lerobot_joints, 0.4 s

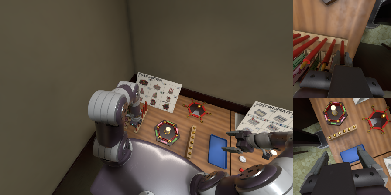R joints 39 7 66 75 30 47 -140, 358 -322 1132, 9 40 -91, 98 -21 0, 92. L joints 10 25 87 63 -54 6 -47, 311 251 937, -1 8 -100, -100 0 1, 15. Torso joints 954. Base. Camera 9 28 1820, 53 23 -81, 39 -92 0
{"right_j1.pos": 38.6, "right_j2.pos": 7.3, "right_j3.pos": 66.0, "right_j4.pos": 74.6, "right_j5.pos": 29.9, "right_j6.pos": 47.4, "right_j7.pos": -140.1, "right_grip.pos": 98, "left_j1.pos": 10.0, "left_j2.pos": 25.4, "left_j3.pos": 87.1, "left_j4.pos": 63.4, "left_j5.pos": -53.7, "left_j6.pos": 6.0, "left_j7.pos": -46.6, "left_grip.pos": 16, "t1.pos": 954.1, "forward.pos": 0.0, "left.pos": 0.0, "turn_left.pos": 0.0}

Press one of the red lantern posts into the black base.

{"right_j1.pos": 38.7, "right_j2.pos": 7.2, "right_j3.pos": 66.0, "right_j4.pos": 74.7, "right_j5.pos": 29.9, "right_j6.pos": 47.4, "right_j7.pos": -140.2, "right_grip.pos": 98, "left_j1.pos": 8.4, "left_j2.pos": 15.5, "left_j3.pos": 82.3, "left_j4.pos": 77.6, "left_j5.pos": -51.3, "left_j6.pos": 6.4, "left_j7.pos": -47.4, "left_grip.pos": 0, "t1.pos": 954.0, "forward.pos": 0.1, "left.pos": 0.0, "turn_left.pos": 0.0}
